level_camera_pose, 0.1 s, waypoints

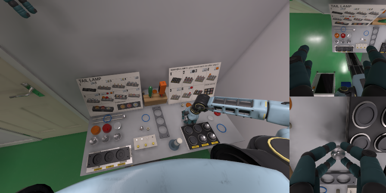R 291 637 266, 0 100 1, 18 1 -98, 7, tips 19 -11 130, 19 13 131, -19 14 130, -19 -12 131. L -360 66 304, 0 100 0, 98 0 18, 112, tips 19 66 131, 19 -66 131, -19 -66 131, -19 66 131. Base. Head -10 54. Camera 713, 0 81 59, 100 0 0
R573659316500600501518501402007t500500500i500500500m500500500r500500500 L410517326500600500598500518112t500500500i500500500m500500500r500500500 B500500500 E500500

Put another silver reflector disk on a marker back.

R590660306500600500517500402000t500502499i500496499m500496499r500504499 E502496
